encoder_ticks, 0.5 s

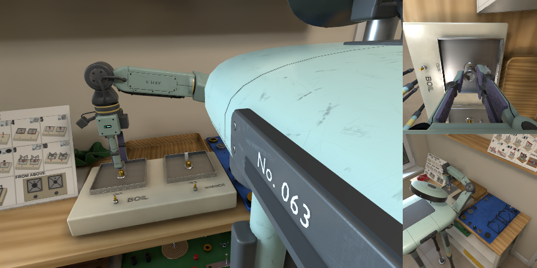R joints -3 115 -79 90 -65 100 4, 536 403 127, 0 0 -100, 100 5 0, 25. Torso joints 579. Base. Camera -74 233 443, 91 -13 -39, -15 -99 -4
2016,3352,1151,3067,1308,3189,2096,25,579,0,0,2048

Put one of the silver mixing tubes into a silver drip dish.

2022,3336,1138,3093,1296,3168,2106,22,579,0,0,2048
